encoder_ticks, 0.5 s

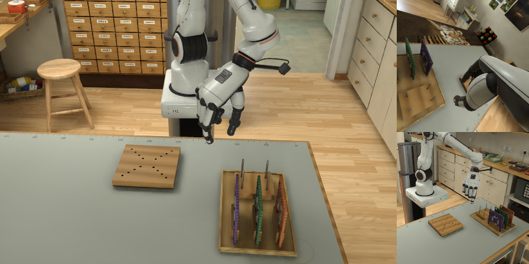R joints -25 6 110 -63 76 79, 573 97 165, 0 0 -100, 55 -83 0, 30, tips 21 30 177, 22 102 178, 9 62 105, -14 57 94, -30 55 84. Torso joints 455. Base. Camera 1461 37 772, -83 0 -56, 0 100 1
1763,2122,3297,1332,2912,2948,30,21,30,177,22,102,178,9,62,105,-14,57,94,-30,55,84,455,0,0,2048

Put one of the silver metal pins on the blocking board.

1699,2253,3191,1325,2987,3040,17,21,38,177,21,92,178,9,62,106,-14,57,94,-30,55,85,455,0,0,2048
